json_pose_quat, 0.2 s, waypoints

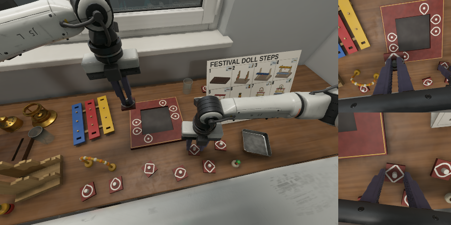R 331 -162 32, -1 0 -100, -25 -97 0, 44. L 468 66 229, 0 0 -100, 1 -100 0, 11. Base. Head -11 54. Camera 141 -14 582, 57 -11 -81, -20 -98 0
{"right": {"position": [0.331, -0.162, 0.032], "rotation": [0.002, 0.992, -0.124, -0.003], "gripper": 0.044}, "left": {"position": [0.468, 0.066, 0.229], "rotation": [0.001, -1.000, -0.003, -0.001], "gripper": 0.011}, "base": [0.000, 0.000, 0.000], "head": [-0.198, 0.950]}

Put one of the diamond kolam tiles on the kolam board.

{"right": {"position": [0.331, -0.162, 0.025], "rotation": [-0.002, 0.992, -0.129, -0.002], "gripper": 0.030}, "left": {"position": [0.468, 0.065, 0.229], "rotation": [-0.001, -1.000, -0.010, 0.000], "gripper": 0.008}, "base": [0.000, 0.000, 0.001], "head": [-0.187, 0.947]}
